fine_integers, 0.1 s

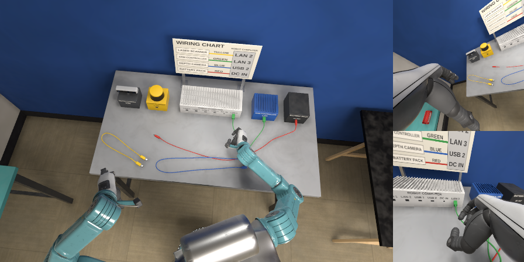R 521 -322 105, 45 31 -84, 57 -83 0, 13, tips 18 27 106, 18 67 108, 7 43 74. L 391 227 488, 0 0 -100, -100 0 0, 96, tips 15 12 123, 21 -106 124, 4 -106 125. Base. Camera 103 67 1434, 36 -17 -92, -41 -91 1
52077,-32152,10477,-27334,-8458,-8062,1265,1790,2733,10630,1760,6654,10775,666,4342,7359,39066,22722,48833,22196,-22220,-22,9600,1519,1201,12309,2118,-10567,12423,411,-10621,12529,0,0,0

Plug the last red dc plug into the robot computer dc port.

52154,-31436,10424,-27232,-8725,-8128,1301,1781,2731,10621,1765,6641,10769,667,4344,7371,39066,22720,48820,22193,-22217,-20,9600,1519,1201,12309,2118,-10567,12423,411,-10621,12529,10,18,0
